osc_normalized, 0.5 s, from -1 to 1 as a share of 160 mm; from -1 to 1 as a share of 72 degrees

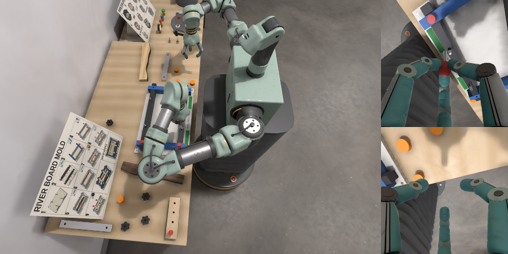R 293 -357 165, 0 0 -100, -72 -70 0, 56, tips 0 -36 146, 31 18 147, -31 18 146. L 316 113 192, 0 0 -100, 100 0 0, 12, tips 0 14 145, 12 -7 146, -13 -8 146. Base. Camera 228 521 1002, 4 -43 -90, -100 -7 -1

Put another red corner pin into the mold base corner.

[-0.001, -0.002, -0.001, 0.000, 0.000, 0.000, 0.22, 0.000, 0.000, 0.000, 0.000, 0.000, 0.000, 0.000, 0.000, 0.000, -0.036, -0.687, 0.000, 0.000, 0.000, 0.000, 0.62, 0.000, 0.000, 0.000, -0.002, -0.007, -0.001, -0.006, 0.007, 0.000, 0.000, 0.000, 0.000]
